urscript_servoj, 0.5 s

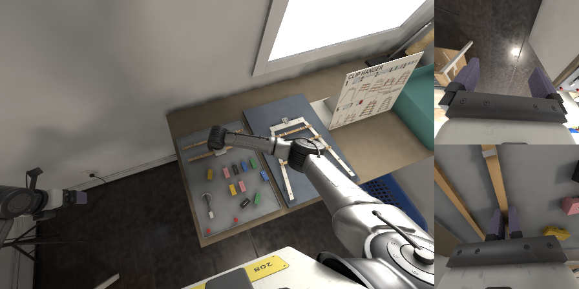R joints 41 24 -72 85 46 -81 -34, 468 -103 25, 0 0 -100, -100 -2 0, 11. L joints 3 68 -11 112 67 -91 24, 386 472 211, 0 0 -100, 0 -100 0, 94. Torso joints 517. Base. Head -18 69. Camera 213 -17 800, 35 -11 -93, -31 -95 0
servoj([0.7072, 0.4153, -1.2622, 1.4791, 0.8044, -1.4140, -0.5886]) # right
rq_move(225) # right
servoj([0.0451, 1.1857, -0.1911, 1.9521, 1.1624, -1.5885, 0.4246]) # left
rq_move(0) # left
set_torso([0.517])
set_base([0.000, 0.000, 0.0000])
set_head([-0.3138, 1.1983])

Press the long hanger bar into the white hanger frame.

servoj([0.6862, 0.5960, -1.2279, 1.7273, 0.8386, -1.4782, -0.5519]) # right
rq_move(255) # right
